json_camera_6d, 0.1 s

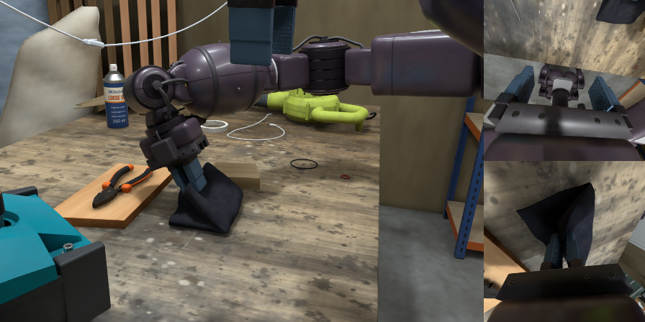R -83 40 733, 39 89 21, 89 -31 -34, 11. L 24 -119 447, -2 94 35, 29 -33 90, 94. Camera 344, 2 -94 -35
{"right": {"position": [-0.083, 0.040, 0.733], "rotation": [0.237, -0.321, 0.917, 0.888, -0.312, -0.338], "gripper": 0.011}, "left": {"position": [0.024, -0.119, 0.447], "rotation": [-0.956, -0.122, 0.266, 0.292, -0.327, 0.899], "gripper": 0.094}}

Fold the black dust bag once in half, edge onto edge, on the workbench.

{"right": {"position": [-0.085, 0.041, 0.734], "rotation": [0.237, -0.321, 0.917, 0.886, -0.317, -0.340], "gripper": 0.005}, "left": {"position": [0.024, -0.119, 0.447], "rotation": [-0.956, -0.122, 0.266, 0.292, -0.327, 0.899], "gripper": 0.094}}
